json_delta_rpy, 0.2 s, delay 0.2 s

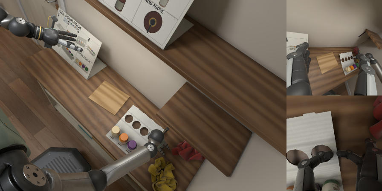R 621 -365 22, 28 -3 -96, 2 -100 4, 6, tips 0 -11 129, 23 84 142, 0 13 131, -23 87 141. L 530 235 410, 75 -47 -46, -28 -86 42, 126, tips 0 76 145, 23 -74 147, 0 -74 147, -23 -74 147. Base. Camera 214 -388 1105, 46 24 -86, 69 -70 17

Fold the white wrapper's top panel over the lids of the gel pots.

{"right": {"position": {"x": -6.8, "y": -1.0, "z": 11.3}, "rotation": {"roll": 0.7, "pitch": -7.3, "yaw": -0.3}, "grip": 0.00, "index": {"index_x": 0.0, "index_y": -2.9, "index_z": 1.7}}}
